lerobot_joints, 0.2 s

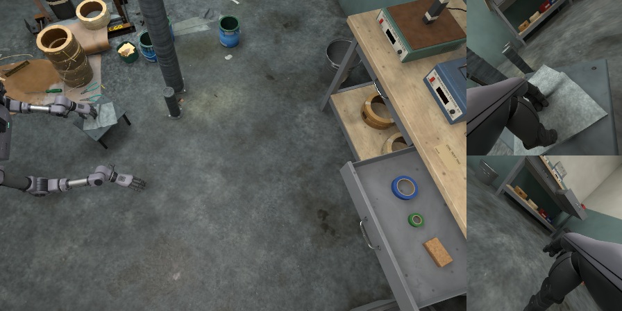R joints 8 -2 80 142 35 -145, 588 -212 285, 34 -22 -91, 88 -26 39, 96, tips 15 -12 123, 26 105 124, 5 106 125, -16 106 122, -40 102 103. L joints -33 19 103 17 -32 1, 278 364 217, 0 0 -100, -100 7 0, 45, tips 15 -16 124, 23 -77 126, 5 -77 125, -13 -77 122, -34 -78 109. Torso joints 15. Base. Camera 1080 -891 2186, 7 37 -93, 98 -18 0
{"right_j1.pos": 8.0, "right_j2.pos": -2.0, "right_j3.pos": 80.1, "right_j4.pos": 142.2, "right_j5.pos": 34.9, "right_j6.pos": -144.7, "right_grip.pos": 100, "right_thumb_x.pos": 15.0, "right_thumb_y.pos": -12.1, "right_thumb_z.pos": 123.1, "right_index_x.pos": 25.9, "right_index_y.pos": 105.4, "right_index_z.pos": 124.4, "right_middle_x.pos": 5.0, "right_middle_y.pos": 106.3, "right_middle_z.pos": 125.3, "right_ring_x.pos": -16.1, "right_ring_y.pos": 106.2, "right_ring_z.pos": 121.7, "right_little_x.pos": -39.7, "right_little_y.pos": 102.0, "right_little_z.pos": 103.2, "left_j1.pos": -32.5, "left_j2.pos": 19.3, "left_j3.pos": 102.6, "left_j4.pos": 17.2, "left_j5.pos": -32.4, "left_j6.pos": 0.7, "left_grip.pos": 47, "left_thumb_x.pos": 15.3, "left_thumb_y.pos": -16.4, "left_thumb_z.pos": 124.1, "left_index_x.pos": 23.2, "left_index_y.pos": -76.9, "left_index_z.pos": 125.6, "left_middle_x.pos": 5.0, "left_middle_y.pos": -76.8, "left_middle_z.pos": 125.2, "left_ring_x.pos": -13.5, "left_ring_y.pos": -77.2, "left_ring_z.pos": 121.8, "left_little_x.pos": -34.5, "left_little_y.pos": -77.5, "left_little_z.pos": 109.4, "t1.pos": 14.8, "forward.pos": 0.0, "left.pos": 0.0, "turn_left.pos": 0.0}

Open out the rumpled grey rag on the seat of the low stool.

{"right_j1.pos": 7.9, "right_j2.pos": -2.0, "right_j3.pos": 80.2, "right_j4.pos": 142.3, "right_j5.pos": 34.9, "right_j6.pos": -144.7, "right_grip.pos": 100, "right_thumb_x.pos": 15.0, "right_thumb_y.pos": -12.0, "right_thumb_z.pos": 123.1, "right_index_x.pos": 25.9, "right_index_y.pos": 105.4, "right_index_z.pos": 124.4, "right_middle_x.pos": 5.0, "right_middle_y.pos": 106.3, "right_middle_z.pos": 125.3, "right_ring_x.pos": -16.1, "right_ring_y.pos": 106.2, "right_ring_z.pos": 121.8, "right_little_x.pos": -39.7, "right_little_y.pos": 102.0, "right_little_z.pos": 103.2, "left_j1.pos": -33.2, "left_j2.pos": 18.4, "left_j3.pos": 102.8, "left_j4.pos": 14.6, "left_j5.pos": -32.0, "left_j6.pos": 2.8, "left_grip.pos": 47, "left_thumb_x.pos": 14.3, "left_thumb_y.pos": -17.3, "left_thumb_z.pos": 124.1, "left_index_x.pos": 23.5, "left_index_y.pos": -77.2, "left_index_z.pos": 125.6, "left_middle_x.pos": 5.0, "left_middle_y.pos": -77.2, "left_middle_z.pos": 125.3, "left_ring_x.pos": -13.7, "left_ring_y.pos": -77.9, "left_ring_z.pos": 121.7, "left_little_x.pos": -34.1, "left_little_y.pos": -77.5, "left_little_z.pos": 109.4, "t1.pos": 14.8, "forward.pos": -0.2, "left.pos": 0.0, "turn_left.pos": 0.0}
